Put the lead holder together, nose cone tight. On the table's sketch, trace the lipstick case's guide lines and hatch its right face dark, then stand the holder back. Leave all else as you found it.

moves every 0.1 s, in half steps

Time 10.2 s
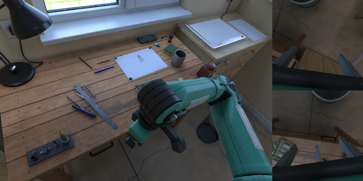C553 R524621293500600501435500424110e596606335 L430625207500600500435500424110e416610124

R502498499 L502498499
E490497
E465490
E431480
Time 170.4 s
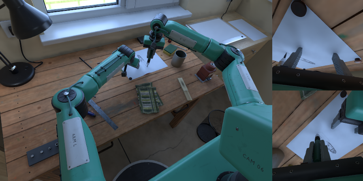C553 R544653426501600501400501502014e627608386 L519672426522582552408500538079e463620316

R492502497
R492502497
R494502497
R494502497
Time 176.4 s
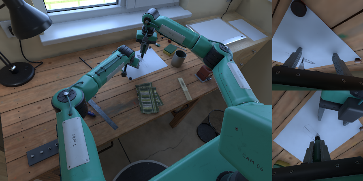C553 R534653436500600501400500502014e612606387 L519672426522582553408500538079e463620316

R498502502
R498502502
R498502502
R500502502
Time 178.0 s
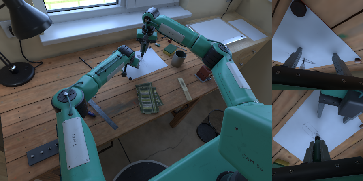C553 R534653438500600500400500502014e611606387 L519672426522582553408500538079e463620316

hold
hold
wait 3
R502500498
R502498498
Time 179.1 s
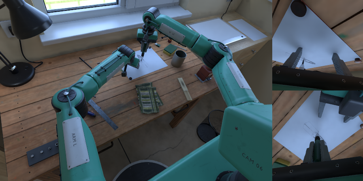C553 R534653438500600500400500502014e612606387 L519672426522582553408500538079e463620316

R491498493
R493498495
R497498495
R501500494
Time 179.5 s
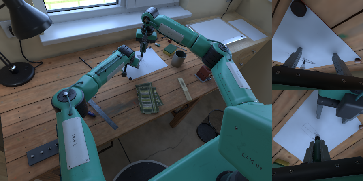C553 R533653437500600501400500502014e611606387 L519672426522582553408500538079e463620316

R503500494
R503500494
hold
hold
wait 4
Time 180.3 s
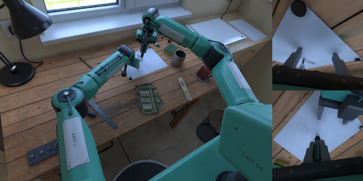C553 R534653437500600501400500502014e612606387 L519672426522582553408500538079e463620316

R499500496
hold
R501500496
hold
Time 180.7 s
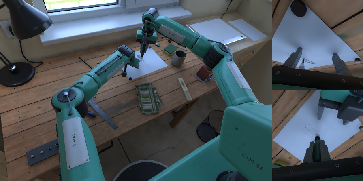C553 R534653436500600501400500502014e612606387 L519672426522582553408500538079e463620316

R501500494
R501500494
R501500494
R501500494
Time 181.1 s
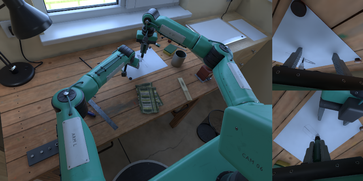C553 R534653436500600501400500502014e613607387 L519672426522582553408500538079e463620316

R503502496
R503502496
R503502496
R503502494
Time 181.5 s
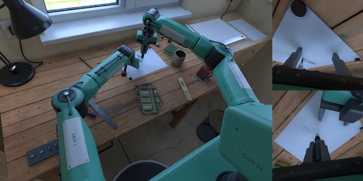C553 R534653435500600501400500502014e613607387 L519672426522582553408500538079e463620316

hold
R503502496
R503502496
R503502494
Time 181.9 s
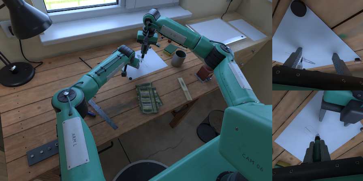C553 R535653435500600501400500502014e614607387 L519672426522582552408500538079e463620316

R503502492
R503502492
R503504494
R503504494
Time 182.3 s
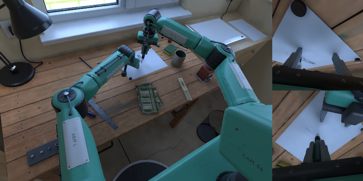C553 R535653434500600501400500502014e615607387 L519672426522582552408500538079e463620316

R503502492
R503502492
R503502492
R503502492
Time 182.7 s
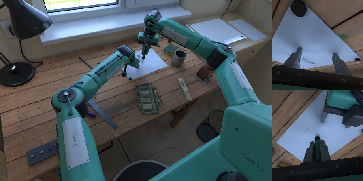C553 R536653433500600501400500502014e617607387 L519672426522582552408500538079e463620316

R503504492
R503502492
R503502490
R503502490
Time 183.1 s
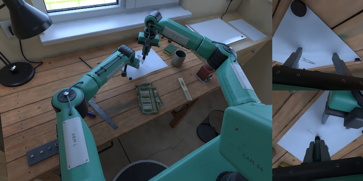C553 R536653432500600501400500502014e618607387 L519672426522582552408500538079e463620316

R501502492
R501502494
hold
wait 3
R501502496
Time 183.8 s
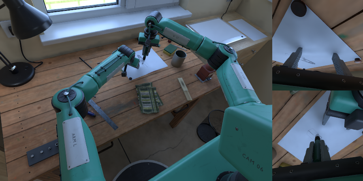C553 R537653431500600501400500502014e618607387 L519672426522582552408500538079e463620316

R501502494
R503502494
R503502492
R501502492
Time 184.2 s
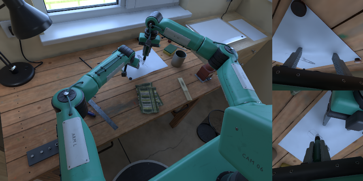C553 R537653430500600501400500502014e619607387 L519672426522582552408500539079e463620316

R501502492
R501502492
R503502492
R503502492
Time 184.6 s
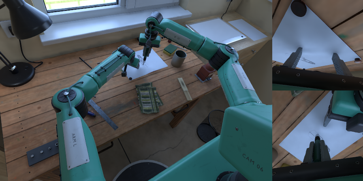C553 R538653429500600501400500502014e620607387 L519672426522582552408500539079e463620316

R505502495
R503502492
R503502492
R503502492
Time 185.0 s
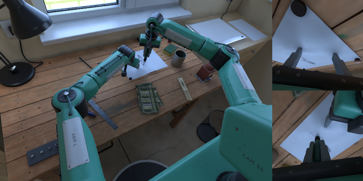C553 R538653428500600501400500502014e621607387 L519672426522582552408500539079e463620316

R503502492
R503502492
R503502492
R503502492
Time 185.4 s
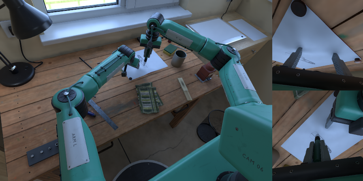C553 R539653427500600501400500502014e622608386 L519672426522582552408500539079e463620316

R503502492
R503502492
R503502492
R503502494
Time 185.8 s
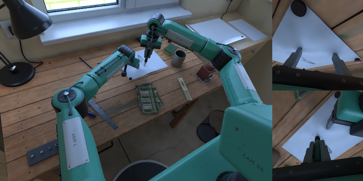C553 R540653426500600501400500502014e623608386 L519672426522582552408500539079e463620316

R503502494
R503502492
hold
hold
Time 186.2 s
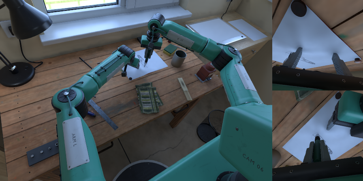C553 R540653426500600501400500502014e624608386 L519672426522582552408500539079e463620316

R501502496
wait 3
R503502496
hold
R503502494
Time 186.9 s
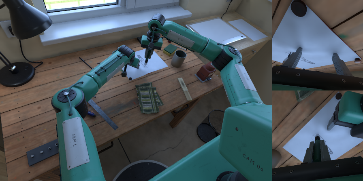C553 R540653425500600501400500502014e624608386 L519672426522582552408500539079e463620316

hold
hold
hold
R498502500
R498500502
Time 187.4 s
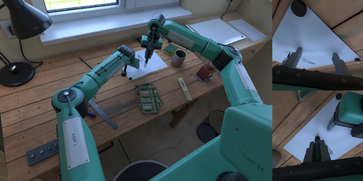C553 R540653425500600501400500502014e624608386 L519672426522582552408500539079e463620316

R498498502
R498496502
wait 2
R500496498
hold
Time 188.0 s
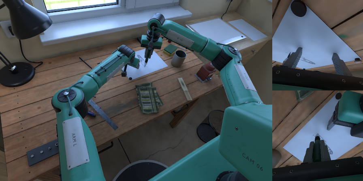C553 R540653426500600501400500502014e624608386 L519672426522582552408500539079e463620316

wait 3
R499496496
hold
R499498496
hold
hold
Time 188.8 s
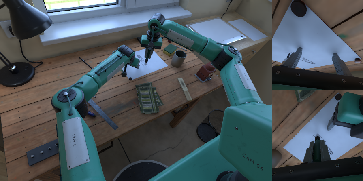C553 R540653425500600501400500502014e624607386 L519672426522582552408500539079e463620316

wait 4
R498502500
hold
hold
R500500498
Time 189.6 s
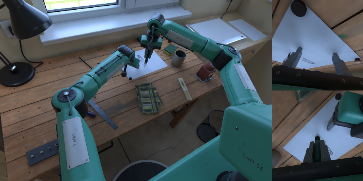C553 R540653425500600501400500502014e624608386 L519672426522582552408500539079e463620316

hold
hold
hold
R502500498
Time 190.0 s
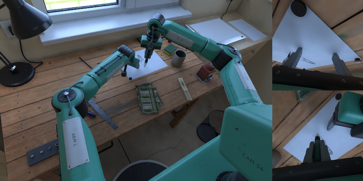C553 R540653425500600501400500502014e624608386 L519672426522582552408500539079e463620316

hold
R504500501
R504498501
R504498499
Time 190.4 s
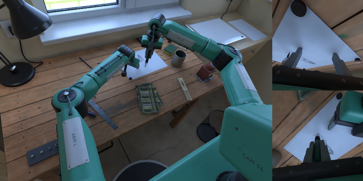C553 R541653426500600500400500502014e625608386 L519672426522582552408500539079e463620316

R504498499
R504498499
R504498499
R504500499
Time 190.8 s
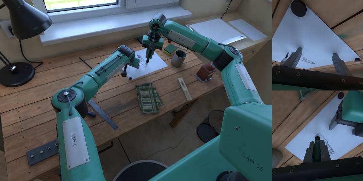C553 R542653426500600501400500502014e625608386 L519672426522582552408500539079e463620316

R504500499
hold
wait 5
R502500498
hold
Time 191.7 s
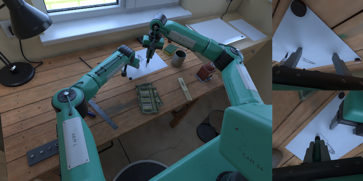C553 R543653426500600501400500502014e626608386 L519672426522582552408500539079e463620316

R504500499
R504500499
R504500499
R504500499
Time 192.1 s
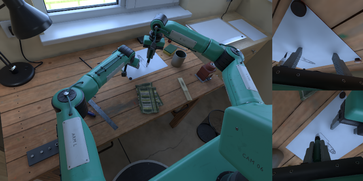C553 R543653426500600501400500502014e627608386 L519672426522582552408500538079e463620316

R504500499
R504500499
hold
R504500501
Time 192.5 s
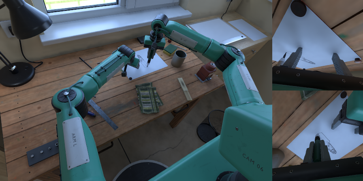C553 R544653426500600501400500502014e628608386 L519672426522582552408500538079e463620316

hold
R502500498
hold
hold
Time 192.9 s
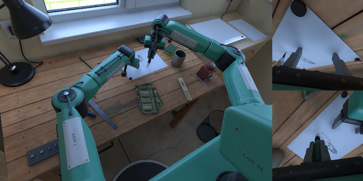C553 R545653426500600501400500502014e628608386 L519672426522582552408500538079e463620316

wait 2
R500500500
R500500502
R500500502
R502500502
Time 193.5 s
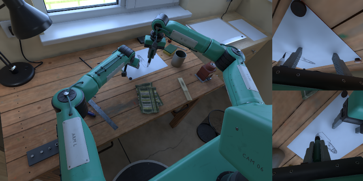C553 R545653426500600500400500502014e628608386 L519672426522582553408500538079e463620316

R502500502
R501500504
R501500504
R502500502
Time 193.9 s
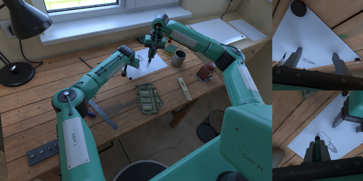C553 R545653427500600500400500502014e628608386 L519672426522582553408500538079e463620316

R504500503
R504500503
R502500502
R502500502
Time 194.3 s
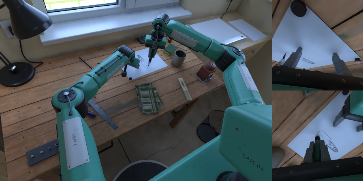C553 R546653428500600500400500502014e628608386 L519672426522582553408500538079e463620316

hold
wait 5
R500500500
R502500502
hold
